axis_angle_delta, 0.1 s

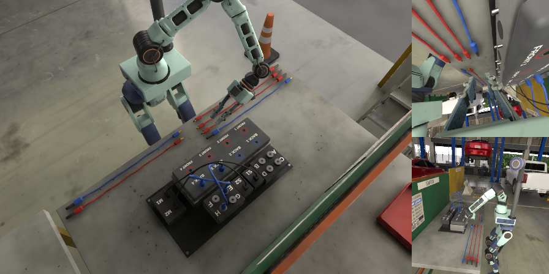R 372 98 131, -6 -78 -62, 100 -7 -1, 28. Base. Camera 881 -370 1161, -39 31 -87, 63 78 -1

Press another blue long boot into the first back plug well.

position: 0.1 0.6 -3.3; rotation: -0.57 -0.03 0.82 3.6
base: 0.0 0.0 0.0
